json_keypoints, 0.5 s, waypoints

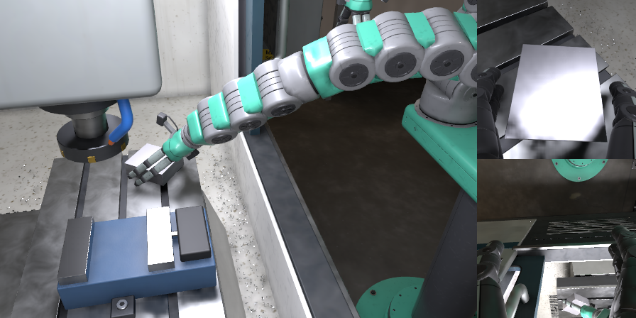R 379 -228 255, 0 0 -100, 0 100 0, 126, tips 0 -75 146, 12 74 147, -12 74 147. L 882 -149 28, 60 -43 -67, -58 -81 0, 126, tips 0 75 145, 12 -74 147, -12 -74 147. Camera 837 711 639, -15 -80 -59, -98 19 0
{"right": {"points": [379.0, -228.0, 375.1, 379.1, -301.1, 255.1, 379.1, -155.0, 255.1], "thumb": [0.0, -74.9, 145.6], "index": [11.5, 73.6, 146.7], "middle": [-11.5, 73.6, 146.7]}, "left": {"points": [809.8, -97.3, 108.2, 839.8, -208.6, 27.8, 925.0, -89.9, 28.1], "thumb": [0.0, 75.1, 145.4], "index": [11.5, -74.1, 146.5], "middle": [-11.5, -74.1, 146.5]}}

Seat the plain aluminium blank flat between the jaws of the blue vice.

{"left": {"points": [809.2, -97.7, 105.5, 844.2, -202.8, 25.3, 920.1, -96.1, 25.6], "thumb": [0.0, 62.6, 145.5], "index": [11.5, -61.5, 146.7], "middle": [-11.5, -61.5, 146.7]}}
